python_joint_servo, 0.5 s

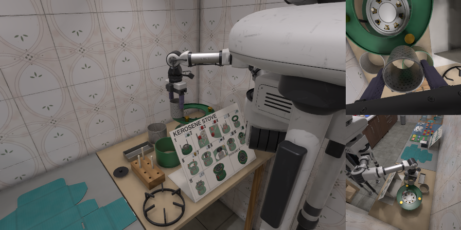R joints 59 109 -89 98 -71 88 -51, 745 -69 274, 0 0 -100, -100 -1 0, 69. Torso joints 658. Base. Camera 21 462 671, 73 -51 -45, -59 -80 -5
arm.servo_j([1.027, 1.910, -1.557, 1.719, -1.233, 1.535, -0.891])
arm.gripper.move(0.069)
torso.move(0.658)
base.move(0.000, 0.000, 0.000)

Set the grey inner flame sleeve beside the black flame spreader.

arm.servo_j([0.836, 1.880, -1.524, 1.812, -1.257, 1.540, -0.602])
arm.gripper.move(0.063)
